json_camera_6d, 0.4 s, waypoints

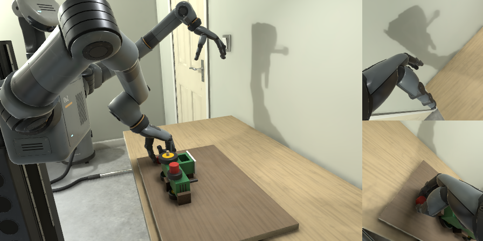R -70 126 877, 5 95 31, 96 -14 26, 19, tips 17 27 123, 25 63 125, 6 62 124, -13 40 66. L 126 -280 1131, 5 95 32, -100 7 -5, 96, tips 17 13 122, 29 -106 123, 6 -107 125, -18 -107 121. Camera 428, -5 -95 -32
{"right": {"position": [-0.070, 0.126, 0.877], "rotation": [-0.289, -0.285, 0.914, 0.956, -0.135, 0.260], "gripper": 0.019, "thumb": [0.017, 0.027, 0.123], "index": [0.025, 0.063, 0.125], "middle": [0.006, 0.062, 0.124], "ring": [-0.013, 0.040, 0.066]}, "left": {"position": [0.126, -0.280, 1.131], "rotation": [0.067, 0.316, -0.946, -0.996, 0.071, -0.047], "gripper": 0.096, "thumb": [0.017, 0.013, 0.122], "index": [0.029, -0.106, 0.123], "middle": [0.006, -0.107, 0.125], "ring": [-0.018, -0.107, 0.121]}}

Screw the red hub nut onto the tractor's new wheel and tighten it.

{"right": {"position": [-0.070, 0.100, 0.867], "rotation": [-0.289, -0.285, 0.914, 0.956, -0.135, 0.260], "gripper": 0.002, "thumb": [0.019, 0.045, 0.118], "index": [0.024, 0.053, 0.122], "middle": [0.006, 0.053, 0.121], "ring": [-0.013, 0.040, 0.060]}, "left": {"position": [0.127, -0.280, 1.131], "rotation": [0.067, 0.316, -0.946, -0.996, 0.071, -0.047], "gripper": 0.096, "thumb": [0.017, 0.013, 0.122], "index": [0.029, -0.106, 0.124], "middle": [0.006, -0.107, 0.125], "ring": [-0.018, -0.107, 0.121]}}
